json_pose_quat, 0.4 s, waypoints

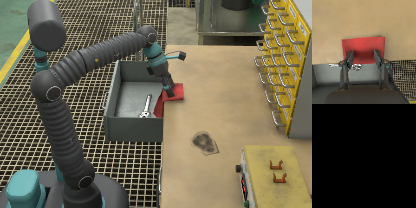R 404 193 183, 38 -1 -92, -2 -100 0, 56. Camera 402 -1144 1044, -3 82 -57, 100 4 0
{"arm": {"position": [0.404, 0.193, 0.183], "rotation": [0.003, 0.981, -0.008, 0.195], "gripper": 0.056}}

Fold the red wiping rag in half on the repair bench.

{"arm": {"position": [0.403, 0.194, 0.179], "rotation": [0.004, 0.982, -0.007, 0.190], "gripper": 0.055}}
